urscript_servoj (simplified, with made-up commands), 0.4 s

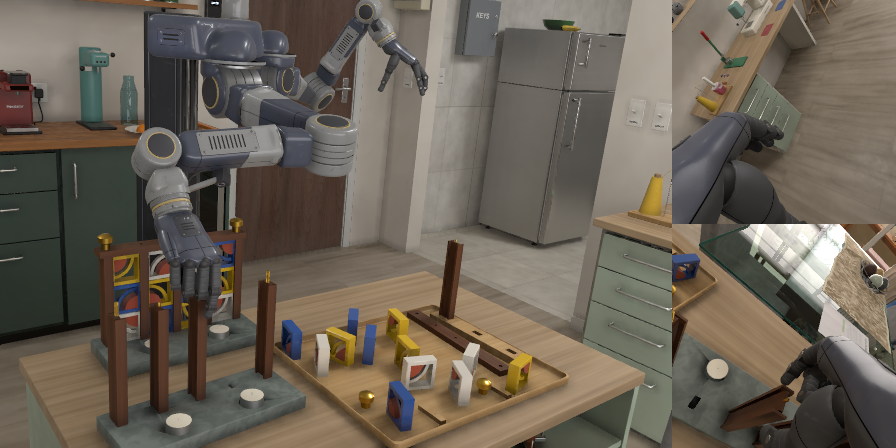R joints 46 79 94 97 -42 -92 -98, 139 -639 186, -1 0 -100, 70 -71 -1, 30, tips 15 16 124, 15 77 125, 6 43 74, -10 40 65, -22 39 59. L joints 70 83 -35 100 75 -110 16, 430 382 444, 0 0 -100, -100 0 0, 96, tips 15 12 123, 21 -106 124, 4 -106 125, -13 -107 122, -28 -104 102. Torso joints 611. Base. Camera 402 -1561 604, -6 96 -28, 99 9 7
right: servoj([0.7944, 1.3768, 1.6457, 1.6963, -0.7355, -1.6121, -1.7156])
right: rq_move(177)
right: set_thumb([0.015, 0.016, 0.124])
right: set_index([0.015, 0.077, 0.125])
right: set_middle([0.006, 0.043, 0.074])
right: set_ring([-0.010, 0.040, 0.065])
right: set_little([-0.022, 0.039, 0.059])
left: servoj([1.2253, 1.4418, -0.6147, 1.7391, 1.3033, -1.9251, 0.2745])
left: rq_move(0)
left: set_thumb([0.015, 0.012, 0.123])
left: set_index([0.021, -0.106, 0.124])
left: set_middle([0.004, -0.106, 0.125])
left: set_ring([-0.013, -0.107, 0.122])
left: set_little([-0.028, -0.104, 0.102])
set_torso([0.611])
set_base([0.000, 0.000, 0.0000])

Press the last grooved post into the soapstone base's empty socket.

right: servoj([0.7269, 1.4587, 1.5498, 1.7833, -0.8283, -1.6884, -1.6632])
right: rq_move(176)
right: set_index([0.015, 0.078, 0.125])
right: set_middle([0.006, 0.044, 0.074])
right: set_ring([-0.010, 0.040, 0.066])
right: set_little([-0.021, 0.039, 0.060])
left: servoj([1.2263, 1.4363, -0.6180, 1.7417, 1.3000, -1.9223, 0.2728])
set_torso([0.613])
set_base([0.000, 0.000, 0.0001])
